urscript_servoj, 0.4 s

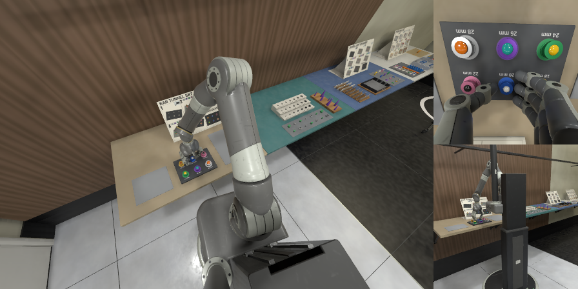R joints 3 44 26 115 -47 34 -57, 512 158 44, 0 0 -100, -17 99 0, 35, tips 0 -30 176, 30 27 178, 0 28 179, -30 27 178. Torso joints 863. Base. Camera 10 137 871, 55 -16 -82, -28 -96 0
servoj([0.0488, 0.7762, 0.4495, 2.0095, -0.8213, 0.5875, -0.9989])
rq_move(197)
set_thumb([0.000, -0.030, 0.176])
set_index([0.030, 0.027, 0.178])
set_middle([0.000, 0.028, 0.179])
set_ring([-0.030, 0.027, 0.178])
set_torso([0.863])
set_base([0.000, 0.000, 0.0000])

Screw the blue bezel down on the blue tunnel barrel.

servoj([0.1758, 0.8322, 0.6079, 2.0061, -1.0452, 0.6805, -1.7539])
rq_move(198)
set_middle([0.000, 0.029, 0.178])
